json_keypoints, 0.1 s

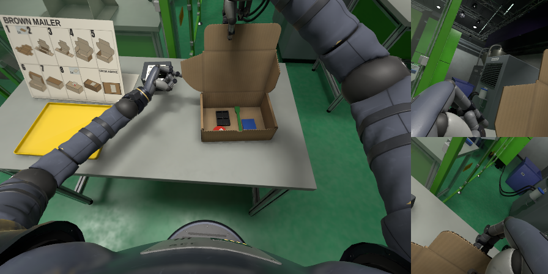R 658 -30 1103, 1 0 -100, 100 10 1, 26, tips 15 28 124, 23 68 125, 6 69 125, -10 40 65, -21 39 59. L 648 131 944, 38 -89 -26, -83 -21 -52, 0, tips 21 -44 80, 17 -47 124, 6 -43 75, -10 -40 66, -22 -39 60. Camera 119 5 1391, 52 3 -85, 6 -100 0
{"right": {"points": [656.7, -29.5, 1223.0, 634.7, -31.8, 1102.9, 680.4, -27.3, 1103.2], "thumb": [14.8, 27.8, 123.6], "index": [23.4, 68.0, 125.1], "middle": [6.3, 69.3, 125.2], "ring": [-9.9, 40.0, 65.2], "little": [-21.4, 39.2, 59.1]}, "left": {"points": [602.1, 237.7, 974.8, 639.6, 129.1, 938.5, 656.2, 133.2, 948.9], "thumb": [21.3, -43.8, 80.4], "index": [17.3, -47.2, 124.3], "middle": [5.9, -43.3, 74.9], "ring": [-10.0, -40.1, 66.4], "little": [-22.1, -38.6, 59.9]}}

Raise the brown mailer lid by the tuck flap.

{"right": {"points": [656.7, -30.5, 1219.8, 632.8, -32.8, 1099.8, 680.3, -28.2, 1099.8], "thumb": [14.7, 24.3, 123.8], "index": [23.5, 69.3, 125.0], "middle": [6.3, 69.0, 125.4], "ring": [-9.8, 40.0, 66.5], "little": [-20.9, 39.2, 59.5]}, "left": {"points": [601.3, 215.2, 969.8, 639.5, 105.8, 937.3, 656.5, 110.8, 946.6], "thumb": [21.4, -44.5, 80.6], "index": [16.9, -47.8, 124.8], "middle": [5.9, -43.3, 74.8], "ring": [-9.8, -39.5, 67.1], "little": [-21.8, -38.6, 59.6]}}
